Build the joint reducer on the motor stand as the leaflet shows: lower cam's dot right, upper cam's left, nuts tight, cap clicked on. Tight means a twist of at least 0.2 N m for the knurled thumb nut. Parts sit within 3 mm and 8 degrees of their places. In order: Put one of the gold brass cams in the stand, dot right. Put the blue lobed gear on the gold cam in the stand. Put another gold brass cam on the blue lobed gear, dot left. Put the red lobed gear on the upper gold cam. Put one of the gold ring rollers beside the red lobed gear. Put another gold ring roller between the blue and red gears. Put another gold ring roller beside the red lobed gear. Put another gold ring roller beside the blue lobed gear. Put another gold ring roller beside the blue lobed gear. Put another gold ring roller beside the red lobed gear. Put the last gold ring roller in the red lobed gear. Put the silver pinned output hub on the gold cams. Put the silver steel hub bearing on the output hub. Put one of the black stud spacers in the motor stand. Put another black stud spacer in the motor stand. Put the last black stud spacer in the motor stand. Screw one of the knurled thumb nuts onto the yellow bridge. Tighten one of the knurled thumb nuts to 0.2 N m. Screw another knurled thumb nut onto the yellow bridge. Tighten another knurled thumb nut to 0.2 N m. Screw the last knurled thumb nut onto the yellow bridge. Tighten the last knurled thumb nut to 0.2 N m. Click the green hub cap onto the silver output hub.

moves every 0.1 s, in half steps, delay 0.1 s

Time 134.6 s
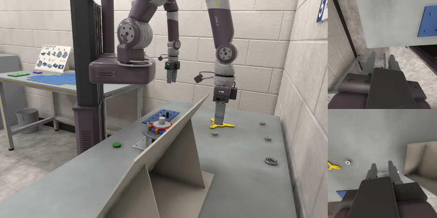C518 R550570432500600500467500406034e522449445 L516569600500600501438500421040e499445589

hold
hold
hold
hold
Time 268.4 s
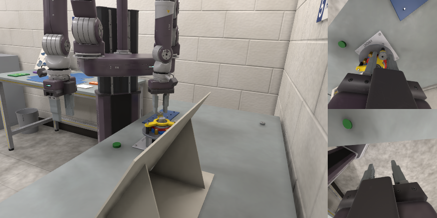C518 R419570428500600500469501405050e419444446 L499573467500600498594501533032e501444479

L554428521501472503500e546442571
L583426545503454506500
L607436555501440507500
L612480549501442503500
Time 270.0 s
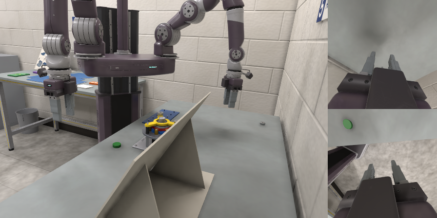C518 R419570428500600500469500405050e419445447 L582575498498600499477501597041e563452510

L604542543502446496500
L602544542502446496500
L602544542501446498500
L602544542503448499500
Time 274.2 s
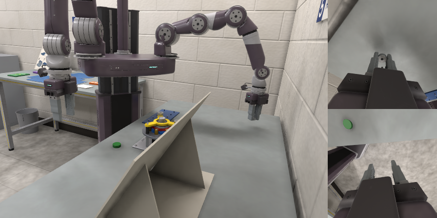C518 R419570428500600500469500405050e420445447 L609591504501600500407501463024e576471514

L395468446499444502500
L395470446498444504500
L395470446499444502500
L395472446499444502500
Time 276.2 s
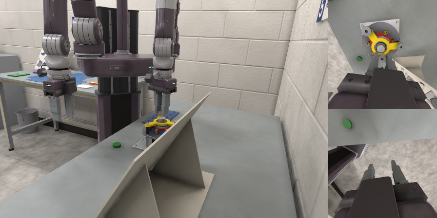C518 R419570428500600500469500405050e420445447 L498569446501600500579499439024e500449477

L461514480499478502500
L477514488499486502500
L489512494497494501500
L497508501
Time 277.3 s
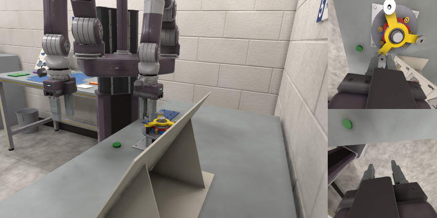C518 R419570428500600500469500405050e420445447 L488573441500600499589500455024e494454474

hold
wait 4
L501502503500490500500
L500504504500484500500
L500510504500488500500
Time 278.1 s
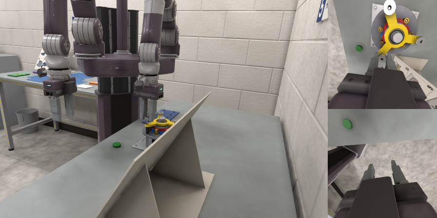C518 R419570428500600500469500405050e420445447 L488573441500600500591500458024e494454474

L500514504
hold
L501502503
hold
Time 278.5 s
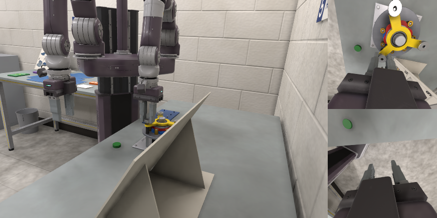C518 R419570428500600500469500405050e420445447 L488575442500600500593500463024e494456473

hold
L502500501500550500500
L502500501499600502500
L502500501499618502500
L500498500500618500500
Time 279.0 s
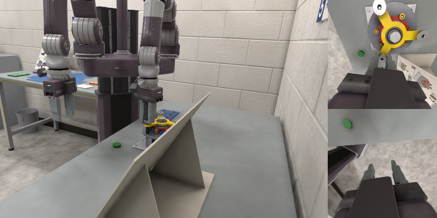C518 R419570428500600500469500405050e420445447 L488576442500600500565500424024e494456473

L500498500500618500500
L500496500499618502500
L499496502499618502500
L501496503499618502500
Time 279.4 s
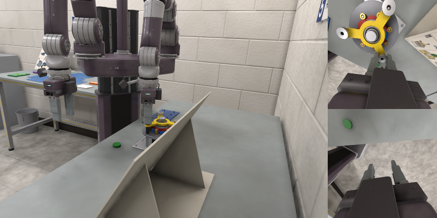C518 R419570428500600500469500405050e420445447 L488576442500600500492500400024e494457473

L501496503500618500500
L501496503500618500500
L501496503500618500500
L501496503500618500500
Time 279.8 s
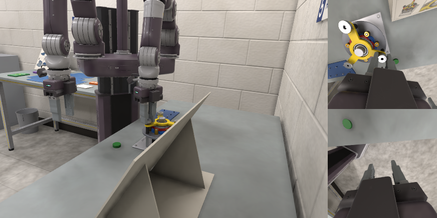C518 R419570428500600500469500405050e420445447 L488576442500600500417500445024e494456473

L503496504500618500500
L503496504500618500500
L503496504502618501500
L503496504502618501500
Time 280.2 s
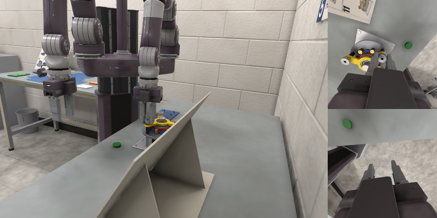C518 R419570428500600500469501405050e420445447 L488576442500600499409500542024e494457473

L503496504500618500500
L504496502500618500500
L504496502500618500500
L504496502500618500500
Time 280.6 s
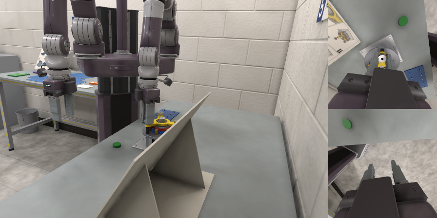C518 R419570428500600500469500405050e420445447 L488576442500600500476500597024e494457473

L504496502500616500500
L504496502500616500500
L504496500500618500500
L504496500500618500500
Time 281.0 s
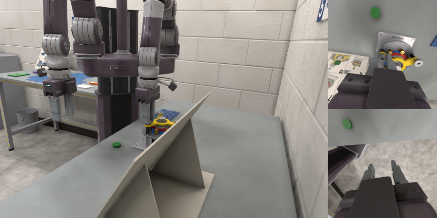C518 R419570428500600500469500405050e420445447 L488576442500600500551500586024e494457473

L503496499500618500500
L503496499500610500500
L503496499500568500500
hold
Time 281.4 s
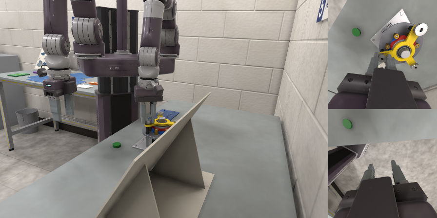C518 R419570428500600500469500405050e420445447 L488576442500600500599500515024e494457473

hold
L503496499497500501500
hold
hold
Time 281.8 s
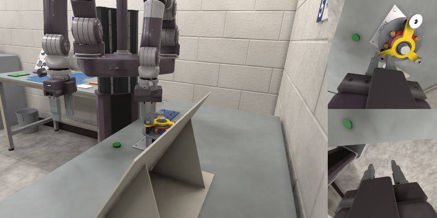C518 R419570428500600500469500405050e420445447 L488576442500600500600500504024e494457473

L503496499500498500510
L503496499500498500507
L501498503500492500500
L500500504498450499500
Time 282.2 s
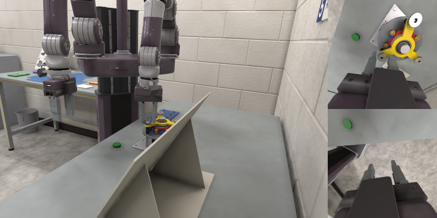C518 R419570428500600500469500405050e420445447 L488576441500600500600500505032e494457473

L500500504498404499500
L500498504500386500500
L501498503500384500500
L501500503500382500500
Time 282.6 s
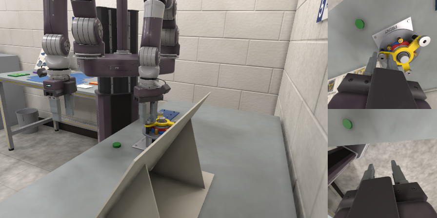C518 R419570428500600500469500405050e420445447 L488576442500600500580500560031e494457473

L501500503500382500500
L501498503500382500500
L501498503501382498500
L501498503501382498500
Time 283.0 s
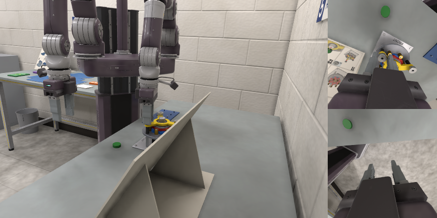C518 R419570428500600500469500405050e420445447 L488576442500600500491500600031e494457473

L499498502498382499500
L500498500498382499500
L501500503500382500500
L503500504500384500500
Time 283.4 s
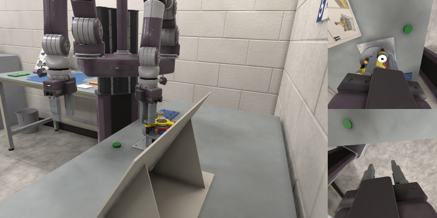C518 R419570428500600500469500405050e420445447 L488576441500600499416500555031e494457474

L501498503500384500500
L501498503500382500500
L501498503500382500500
L501498503500382500500
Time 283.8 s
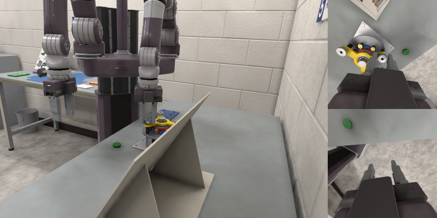C518 R419570428500600500469500405050e420445447 L488576442500600500405500469031e494457474

L501500503498382499500
L501500503498382499500
L499498502500384500500
L499498502500382500500
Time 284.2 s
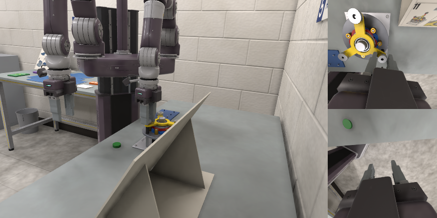C518 R419570428500600500469500405050e420445447 L488576442500600500465500406031e494458474

L501500503498382499500
L501498503498382499500
L501498503500384500500
L501498503500384500500
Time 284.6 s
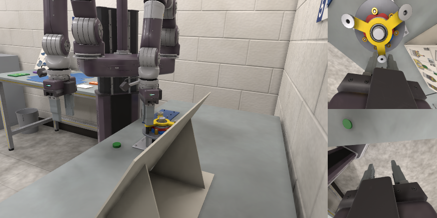C518 R419570428500600500469500405050e420445447 L488577442500600500542500409031e494458474

L501500503498390499500
L501498503498432499500
L501498503500476500469
hold
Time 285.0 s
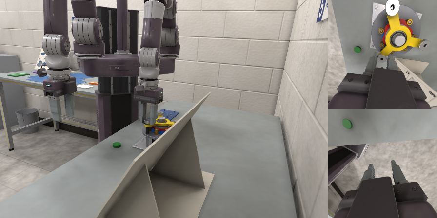C518 R419570428500600500469500405050e420445447 L488576442500600500593500462031e494458474

hold
hold
L502498501500510500500
L502498501500552500500
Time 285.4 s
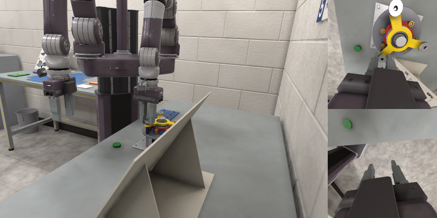C518 R419570428500600500469500405050e420445447 L488577442500600500592500462025e494458474

L502498501500596500500
L502498501499614502500
L502498501499618502500
L502498501500620500500
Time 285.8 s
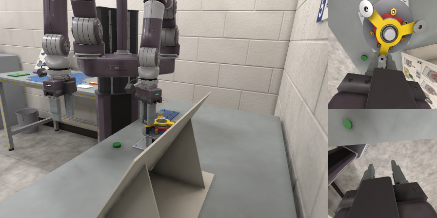C518 R419570428500600500469500405050e420445447 L488577442500600500547500412025e494458474

L502498501500620500500
L502498501500620500500
L502498501500620500500
L502498501500620500500
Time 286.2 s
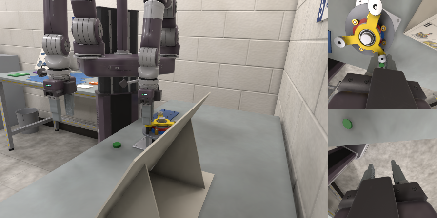C518 R419570428500600500469500405050e420445447 L488577442500600500459500409025e494458474

L502498501500620500500
L502498501502620501500
L502498501502620501500
L502498501500618500500
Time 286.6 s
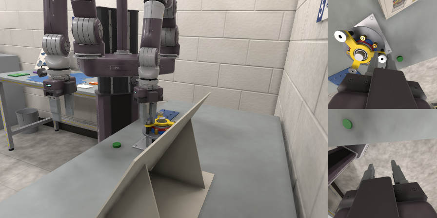C518 R419570428500600500469500405050e420445447 L488577442500600500403500475025e494458474

L502498501498618499500
L502498501499620502500
L502498501499618502500
L502498501500618500500
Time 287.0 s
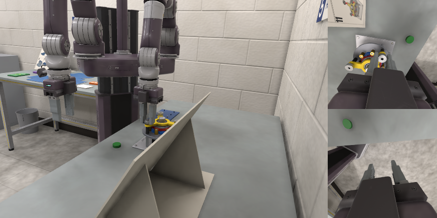C518 R419570428500600500469500405050e420445447 L488577442500600500414500552025e494458474

L502498501500618500500
L502498501500618500500
L502498501499618502500
L502498501499618502500
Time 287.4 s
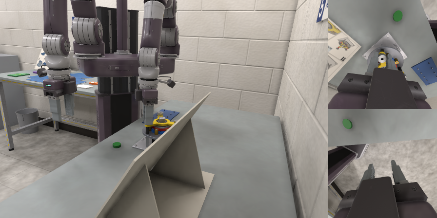C518 R419570428500600500469500405050e420445447 L488577442500600500498500600025e494458474

L502498501500618500500
L502498501498616499500
L502498501500616500500
L502498501500618500500
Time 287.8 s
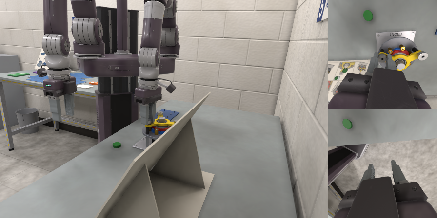C518 R419570428500600500469500405050e420445447 L488577442500600500569500572025e494458474

L502498501499610502500
L502498501499568502500
L502498501497524501500
hold
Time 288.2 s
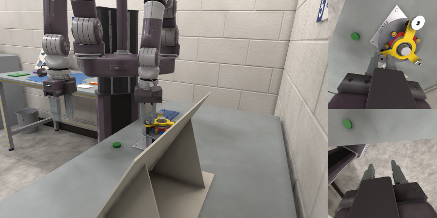C518 R419570428500600500469500405050e420445447 L488577442500600500600500505025e494458474

hold
L502498501500498500510
L502498501500498500506
L503500504500492500500
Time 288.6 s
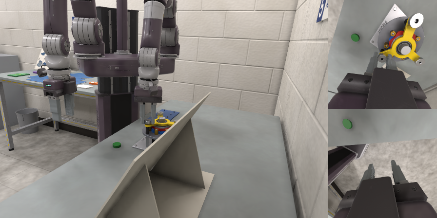C518 R419570428500600500469500405050e420445447 L488577441500600499600500505035e494458475

L500498504500450500500
L500498504500404500500
L501498503500386500500
L501498503500382500500
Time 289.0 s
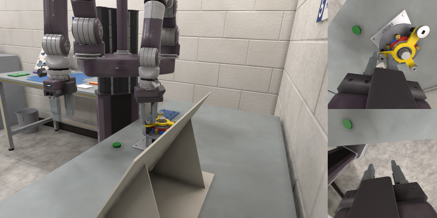C518 R419570428500600500469500405050e420445447 L488577442500600500586500551031e494458475

L501498503500382500500
L501500503501382498500
L501500503501382498500
L501498503498384499500
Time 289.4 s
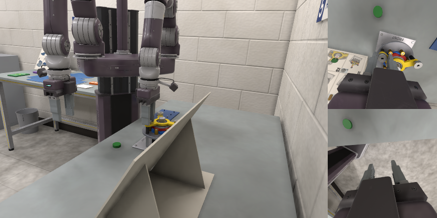C518 R419570428500600500469500405050e420445447 L488577442500600500513500599031e494458475

L499498502498384499500
L501498503500382500500
L501498503500382500500
L501498503500382500500
